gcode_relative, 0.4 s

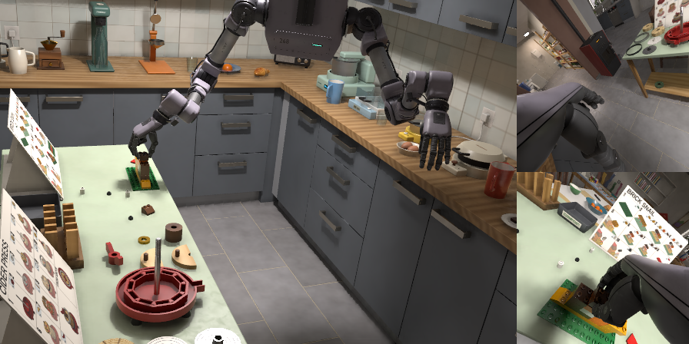R 364 -496 947, 0 0 -100, 48 -88 0, 25, tips 15 27 124, 22 67 125, 5 67 125, -12 43 56, -28 40 51. L 593 425 1179, 0 0 -100, -100 0 0, 96, tips 15 12 123, 26 -105 124, 5 -106 125, -16 -106 122, -40 -102 103. Base. Camera 2134 123 1730, -91 -10 -40, -16 98 10

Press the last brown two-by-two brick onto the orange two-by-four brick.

T1 G91 G1 X-0.1 Y-1.6 Z-3.2 A0.0 B0.0 C0.0 S10.2
